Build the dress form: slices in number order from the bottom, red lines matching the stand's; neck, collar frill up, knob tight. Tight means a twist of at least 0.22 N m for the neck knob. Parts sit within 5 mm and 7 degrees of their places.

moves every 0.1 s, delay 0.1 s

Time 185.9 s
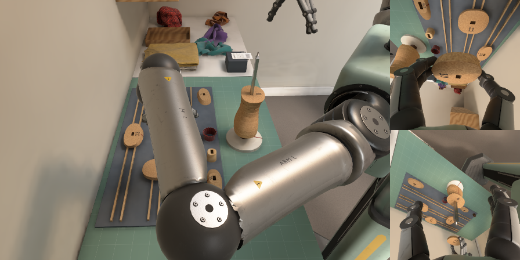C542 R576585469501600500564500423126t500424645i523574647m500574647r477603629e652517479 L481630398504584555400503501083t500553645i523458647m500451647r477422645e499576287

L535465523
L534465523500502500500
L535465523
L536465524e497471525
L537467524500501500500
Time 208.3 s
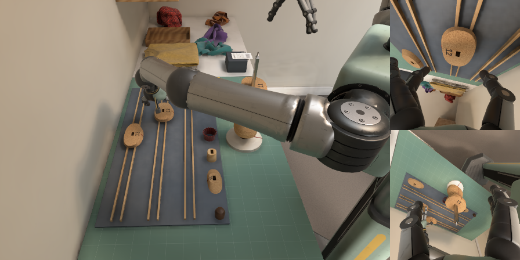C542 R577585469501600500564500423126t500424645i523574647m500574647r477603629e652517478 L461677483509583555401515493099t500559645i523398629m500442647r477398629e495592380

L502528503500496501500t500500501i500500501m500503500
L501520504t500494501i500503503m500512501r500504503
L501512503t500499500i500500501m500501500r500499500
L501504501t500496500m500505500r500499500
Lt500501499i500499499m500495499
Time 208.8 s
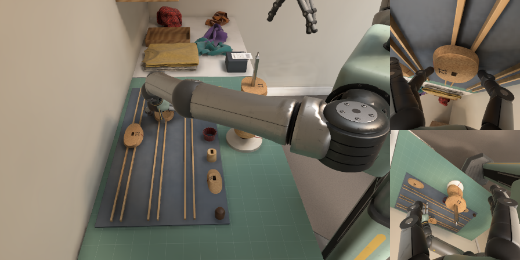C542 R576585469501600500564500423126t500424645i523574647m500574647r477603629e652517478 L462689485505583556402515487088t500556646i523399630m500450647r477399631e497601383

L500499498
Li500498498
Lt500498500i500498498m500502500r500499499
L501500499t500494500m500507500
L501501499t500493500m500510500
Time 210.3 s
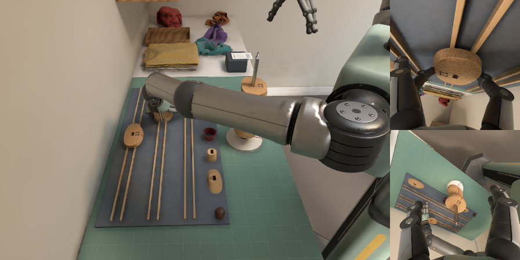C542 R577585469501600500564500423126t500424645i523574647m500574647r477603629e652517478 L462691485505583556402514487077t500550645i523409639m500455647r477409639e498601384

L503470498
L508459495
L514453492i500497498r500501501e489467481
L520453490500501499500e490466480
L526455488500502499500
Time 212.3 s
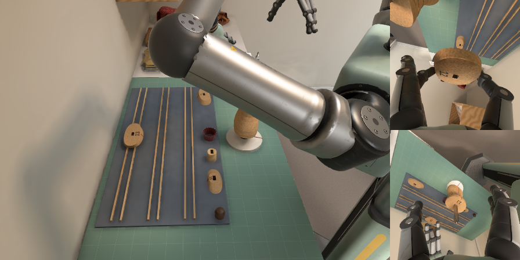C542 R576585469501600500564500423126t500424645i523574647m500574647r477603629e652517479 L512606463508582556401515493077t500550645i523414642m500455647r477413641e494549348

L531473487500502500500
L538481484
L542491481e507489495
L544497480499501500500
L544501481
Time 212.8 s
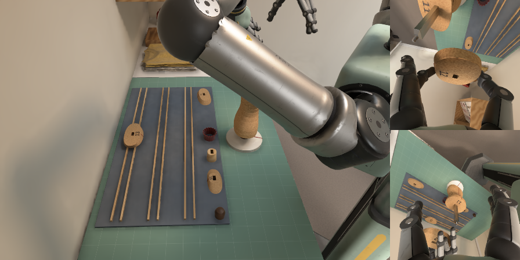C542 R576585469501600500564500423126t500424645i523574647m500574647r477603629e652517479 L531593455509583555401514495077t500550645i523414642m500455647r477413641e498541345

L539503483500501500500
L529503487
L519502491
L509501495
hold
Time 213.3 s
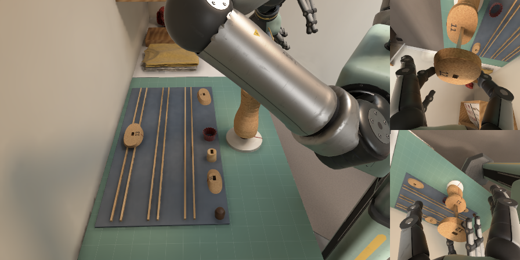C542 R577585469501600500564500423126t500424645i523574647m500574647r477603629e652517479 L549594447509583555401514496077t500550645i523414642m500455647r477413641e500538346

hold
hold
L501499500
L502500500
L502500500
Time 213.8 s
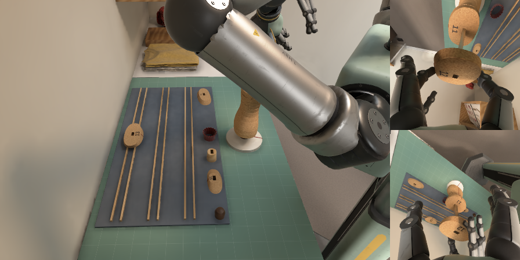C542 R576585469501600500564500423126t500424645i523574647m500574647r477603629e652517479 L549594447510583555401514496077t500550645i523414642m500455647r477413641e500538346

L502501500500499500500
L502504499
L501508498
L500511499e498503501
L500513499
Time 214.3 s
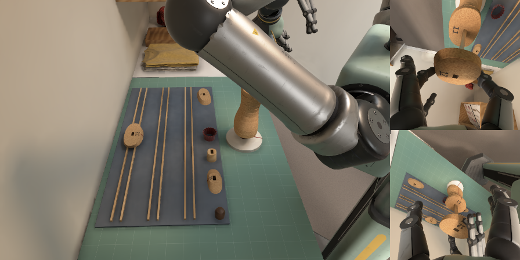C542 R577585469501600500564500423126t500424645i523574647m500574647r477603629e652517479 L550596447509583555401514495077t500550645i523414642m500455647r477413641e500538347

L500514499
L501515499
L501520499
L501526499
L500534500
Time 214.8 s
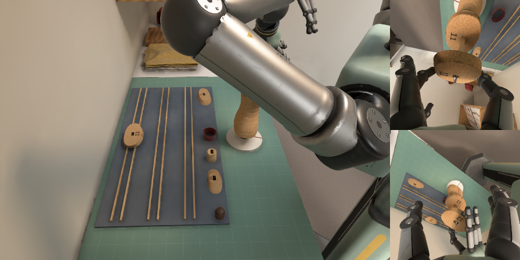C542 R577585469501600500564500423126t500424645i523574647m500574647r477603629e652517479 L550605447509583555401514495077t500550645i523414642m500455647r477413641e498541349

L500541500e491519511
L500538500e492517510
L501529500e494515509
L501520500e495512507
L501512499e497508504
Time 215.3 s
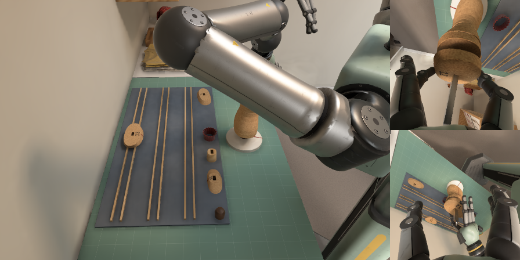C542 R576585469501600500564500423126t500424645i523574647m500574647r477603629e652517479 L550625447509583555401514495077t500549645i523414642m500455647r477413641e494550354

L501505499e498504501
Le499502500
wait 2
Lt500491500i500499499m500514499
L501499500t500501500i500499500m500501500r500499500
L501498500m500499500
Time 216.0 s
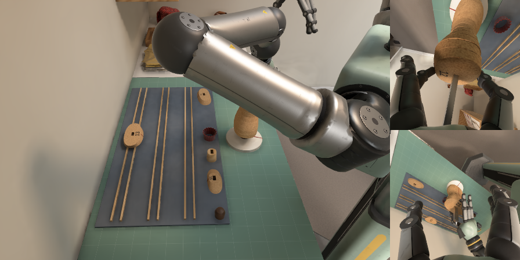C542 R576585469501600500564500423126t500424645i523574647m500574647r477603629e652517478 L550628447509583555401514495078t500550645i523415642m500454647r477413641e493552355

L501497499i500499499
L500492493499500500500t500501500m500499500
L498487486497500501500m500499500
L497483479496500501500t500504500i500496498m500495500r500496498
L497483475495500501500t500507500i500489493m500492500r500491494
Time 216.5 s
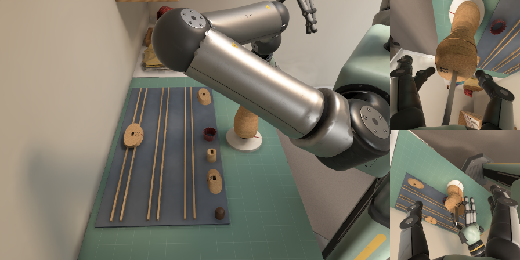C542 R576585469501600500564499423126t500424645i523574647m500574647r477603629e652517478 L549625444509584553401514495081t500551645i523414642m500453646r477412641e494550352

L497486472495500501500t500508500i500489492m500491500r500489492
L495488473495500501500i500489491
L493489482t500503500i500492494r500494495e502494481
L489488490r500496496
L480483491i500497498m500499500r500497497
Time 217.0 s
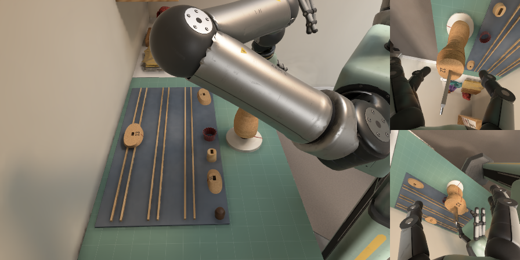C542 R576585469501600500564500423126t500424645i523574647m500574647r477603629e652517478 L546617432508588547401512494098t500559645i523400632m500443647r477401633e495545340

L469477489501500500500r500497497
L460478488501501500500
L454483489501501501500
L451491492e499511475
L450499495501500501500e498512480
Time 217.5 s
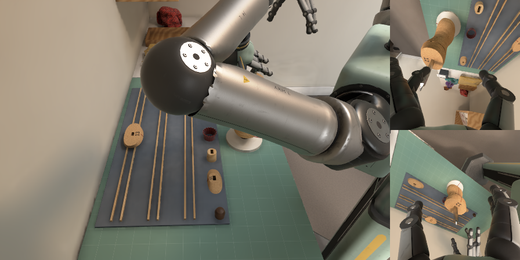C542 R576585469501600500564500423126t500424645i523574647m500574647r477603629e652517479 L525607426508587548401512495099t500559645i523398629m500443647r477401632e494549323

L450506499r500496496e496515487
L451513501501500500500e495516493
L454518502501501500500e495514496
L454521503502501501500
L456524505
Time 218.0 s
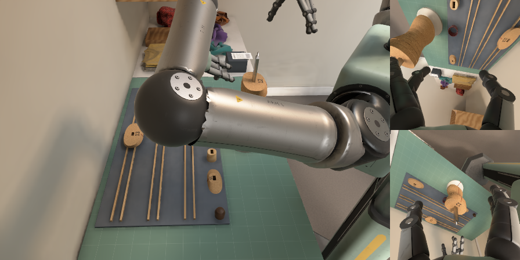C542 R576585469501600500564500423126t500424645i523574647m500574647r477603629e652517478 L500612426509587549401512497099t500559645i523398629m500443647r477400632e492557316

L458526506
L460529507501500501500
L461530507502500501500
L461531508502500501500
L462533508502500501500
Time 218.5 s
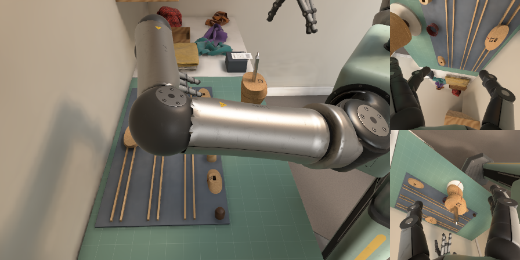C542 R576585469501600500564500423126t500424645i523574647m500574647r477603629e652517478 L474630430509586551401511498099t500559645i523398629m500443647r477400632e488565320

L463534509e494512518
L464534509502500501500
L465534510
L465537510501500501500
L466537510502500501500
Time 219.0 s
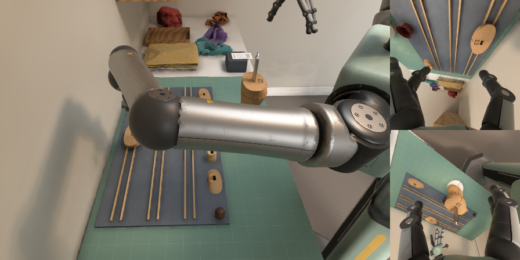C542 R576585469501600500564500423126t500424645i523574647m500574647r477603629e652517478 L453649435509585553401511499099t500559645i523398629m500443647r477400632e485573330

L468536510502500501500
L469535509
L472531509501500501500
L480522507
L488514504
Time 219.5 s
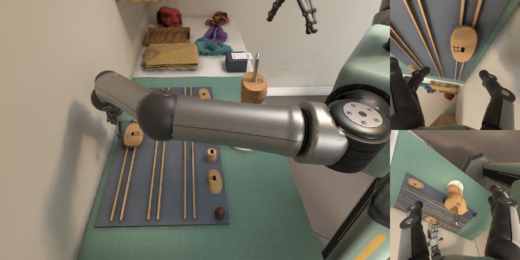C542 R576585469501600500564500423126t500424645i523574647m500574647r477603629e652517478 L436669441509584554401510501099t500559645i523398629m500443647r477400632e484585348

L495504502
hold
hold
hold
hold
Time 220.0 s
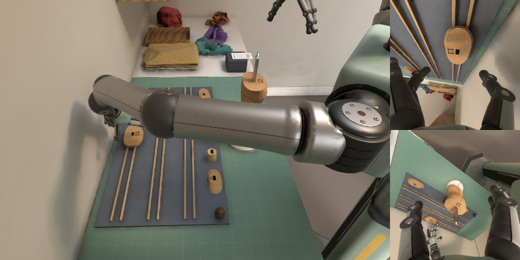C542 R576585469501600500564500423126t500424645i523574647m500574647r477603629e652517478 L433671442508584554400509500099t500559645i523398629m500443647r477400632e484588353

hold
hold
L502498500
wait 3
L501505500t500497500m500503500r500497497
L501512501t500495500m500505500
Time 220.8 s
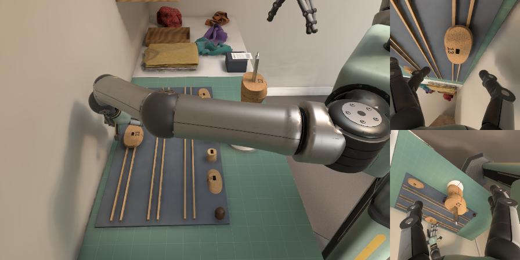C542 R576585469501600500564500423126t500424645i523574647m500574647r477603629e652517478 L433671442508584554400509500099t500559645i523398629m500443647r477400632e484588352

L501522502500499500500
L501530504501498500500m500505500
L501532506t500498500m500504500
L501528506t500498500
L501519505t500497500m500502500
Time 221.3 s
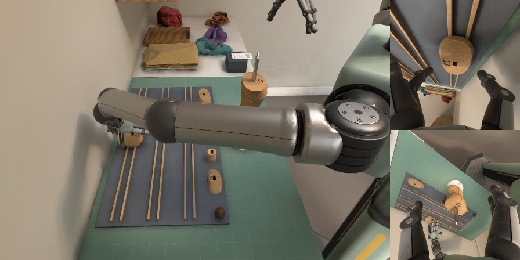C542 R576585469501600500564500423126t500424645i523574647m500574647r477603629e652517478 L433684444507583555401510499088t500555645i523398629m500449647r477401632e486596357

L501511503t500496500
L502505501i500501501m500507500r500497497
Lt500500499i500500499m500501500r500496497
Lt500499500i500500499m500502500
Li500499499m500497500
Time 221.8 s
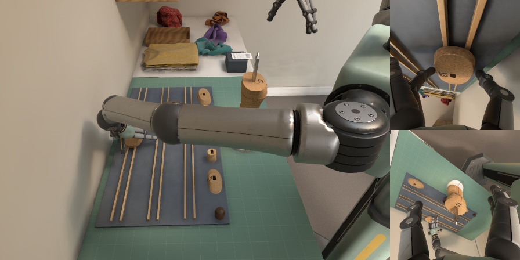C542 R576585469501600500564500423126t500424645i523574647m500574647r477603629e652517478 L433690445507583555400510499081t500552645i523398630m500453647r477401633e487601361

Lm500502500
L501499500t500495500m500506500
L501500500t500492500m500509500
Lt500489500m500505500
Lt500501500m500502500
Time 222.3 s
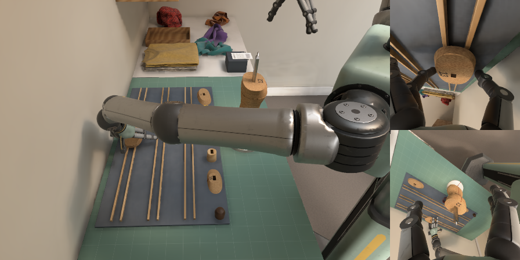C542 R576585469501600500564500423126t500424645i523574647m500574647r477603629e652517478 L433690446507583555400510499074t500548645i523397629m500457647r477397629e487601362

Lt500497500i500503503m500509499r500503502
Lt500491499i500506505m500520497r500506505
Lt500485499i500506505m500525496r500506505
Li500506505m500522496r500506505
Lt500481498i500506505m500526495r500506505
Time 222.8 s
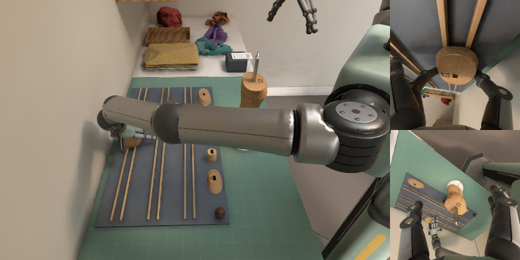C542 R576585469501600500564500423126t500424645i523574647m500574647r477603629e652517478 L433691446507583555400510499067t500546645i523403633m500461646r477403634e487601362

L501498499i500507505r500507505
L501493499i500507505r500507504
L502484500i500506504r500506504
L505469500i500506504r500507504
L510459499r500507504
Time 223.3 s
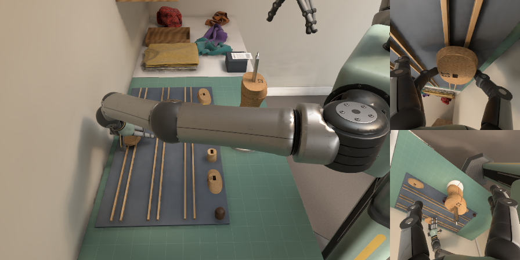C542 R576585469501600500564500423126t500424645i523574647m500574647r477603629e652517478 L433686446507583555400510498066t500545645i523412640m500461646r477412640e487599360

L517453499e495468478
L525454499499501500500
L532456499i500500499r500503501
L536459500500501500500
L536460500500502500500i500501500r500503501
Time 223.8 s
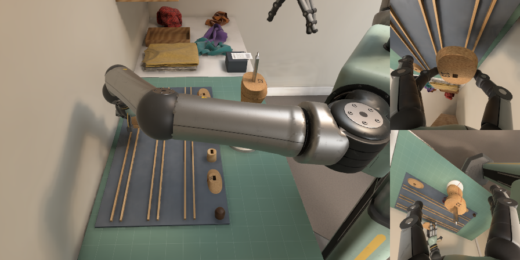C542 R576585469501600500564500423126t500424645i523574647m500574647r477603629e652517478 L445662446507583555400509499066t500545645i523416643m500461646r477420644e484583347

L536461500i500504502r500502501
L537460500500501499500i500506503
L536461500500501499500
L536461500500502499500e504480492
L537461500
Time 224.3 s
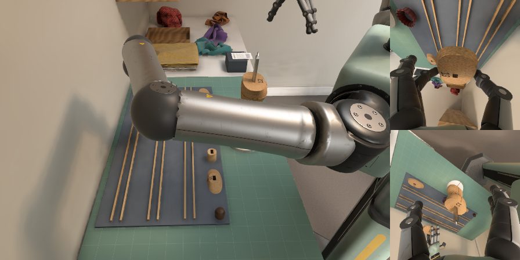C542 R576585469501600500564500423126t500424645i523574647m500574647r477603629e652517478 L465641446508583555400509501066t500545645i523421645m500461646r477422645e484573336

L537461500500501500500
L536461500500502500500
L536460500
L537460500
L537462500499501500500
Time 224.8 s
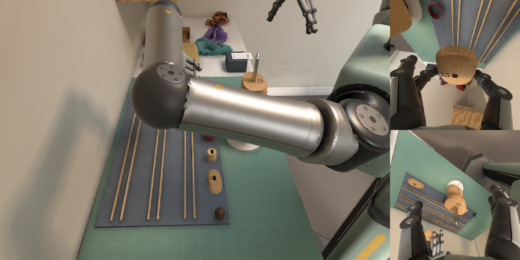C542 R576585469501600500564500423126t500424645i523574647m500574647r477603629e652517479 L484620446509583555400509503066t500545645i523421645m500461646r477422645e487563332

L538462500499502500500e508478504
L540464500e508479504
L540468500500501500500e508481505
L543472500
L545477500500502500500
